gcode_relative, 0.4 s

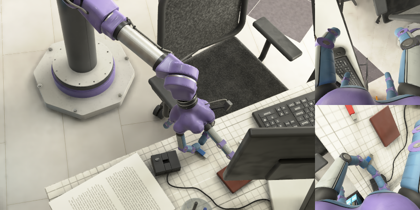R 830 -424 781, 41 -10 -91, -22 -98 1, 1, tips 0 -10 163, 145 0 158, 0 10 163, -145 0 158. L 693 497 893, 0 0 -100, 0 -100 0, 195, tips 0 110 179, 110 0 179, 0 -110 179, -110 0 179. Camera 982 -1058 2017, -23 47 -85, 85 52 6

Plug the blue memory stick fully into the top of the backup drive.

T1 G91 G1 X5.2 Y-3.1 Z-6.3 A0.2 B-1.7 C-4.1 S26.9
T1 M100 (thumb) 0.0 -15.6 -0.4
T1 M100 (middle) 0.2 16.2 0.0
